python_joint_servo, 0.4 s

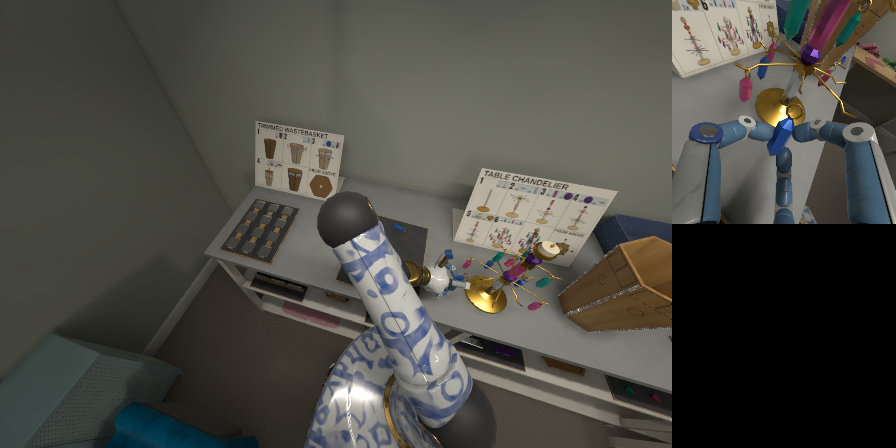R joints -59 53 -36 137 -78 36 -85, 420 -88 931, 37 -82 -43, -93 -35 -12, 24, tips 0 -21 133, 16 9 132, -17 10 132. Torso joints 590. Base. Head 20 52. Camera 11 177 1607, 58 21 -79, 34 -94 0
arm.servo_j([-1.027, 0.934, -0.627, 2.383, -1.363, 0.630, -1.479])
arm.gripper.move(0.024)
arm.move_thumb(0.000, -0.021, 0.133)
arm.move_index(0.016, 0.009, 0.132)
arm.move_middle(-0.017, 0.010, 0.132)
torso.move(0.590)
base.move(0.000, 0.000, 0.000)
head.move(0.348, 0.908)

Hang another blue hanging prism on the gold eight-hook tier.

arm.servo_j([-1.010, 1.066, -0.663, 2.381, -1.508, 0.635, -1.412])
arm.gripper.move(0.022)
arm.move_thumb(0.000, -0.020, 0.132)
arm.move_index(0.016, 0.008, 0.132)
arm.move_middle(-0.015, 0.009, 0.131)
